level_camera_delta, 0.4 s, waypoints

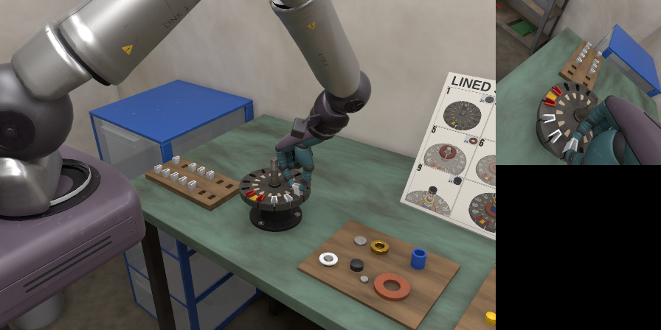R 71 486 790, 5 100 -4, -72 7 69, 6, tips 15 31 124, 16 59 126, 7 45 62, -10 43 56, -22 42 51. Base. Camera 592, -3 48 87, 100 6 0

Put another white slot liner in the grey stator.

R503506499507500507494t502515495i503486495m500500500r500500500l500500500 B500500500
